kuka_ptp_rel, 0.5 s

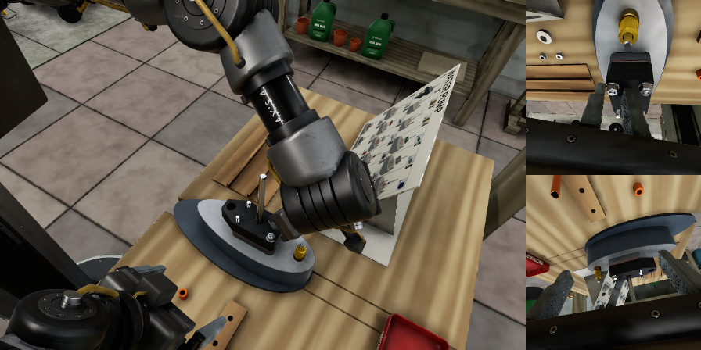R joints 86 27 -98 118 -47 -17 101, 469 -8 992, 17 56 -81, -96 29 0, 110. L joints 98 -6 -148 55 -73 52 -69, 551 197 945, -41 23 -88, -49 -87 1, 22. Torso joints 797. Base. Camera 602 -128 1468, -18 61 -77, 94 34 5

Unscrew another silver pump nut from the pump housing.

L: PTP_REL {A1 1.18, A2 -0.34, A3 0.63, A4 4.00, A5 1.29, A6 -4.52, A7 -4.12}
